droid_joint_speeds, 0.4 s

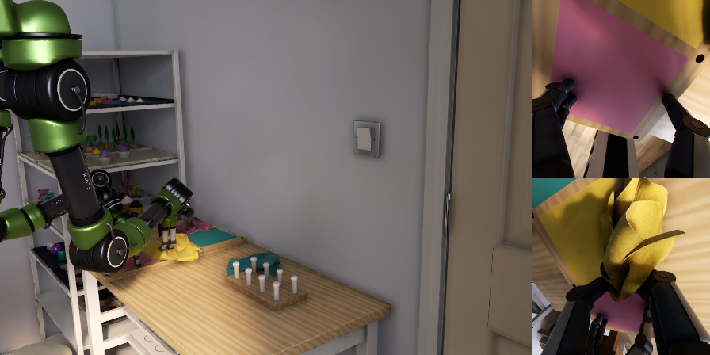R joints -32 10 94 45 -67 127, 477 146 834, 3 30 -95, -15 -94 -30, 0, tips 0 -8 146, 12 4 144, -12 5 147. L joints 8 -21 126 -141 93 -69, 350 185 811, 0 0 -100, 37 -93 0, 121, tips 0 67 146, 12 -70 145, -12 -71 145. Torso joints 600. Base. Camera -204 -1303 1383, 59 78 -21, 80 -60 -3

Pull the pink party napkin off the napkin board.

[-0.01, -0.01, 0.01, 0.00, 0.00, 0.01, 1.00, 0.000, 0.000, 0.000, 0.000, 0.000, 0.000, 0.000, 0.000, 0.000, 0.00, 0.00, 0.00, 0.00, 0.00, 0.00, 0.06, 0.000, 0.000, 0.000, 0.000, 0.000, 0.000, 0.000, 0.000, 0.000, 0.000, 0.000, 0.000, 0.000]
